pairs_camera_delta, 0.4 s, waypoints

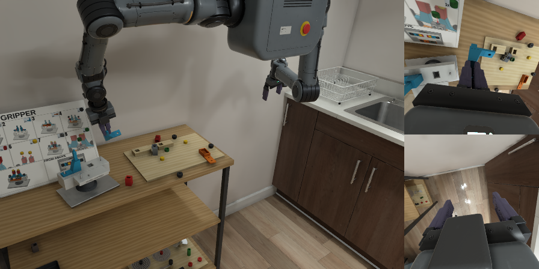R 397 -227 1775, -1 70 72, 83 -40 39, 94. L -382 -15 1239, -3 68 73, 85 -37 38, 9. Base. Camera 775, 4 -88 -47

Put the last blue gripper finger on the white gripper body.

R: position x=+0 y=+0 z=+0 | L: position x=-36 y=+16 z=-69 rotation rx=-30.0 ry=+0.6 rz=-17.7 grip=-9 | base forward=+0 left=+0 turn_left=+0.0
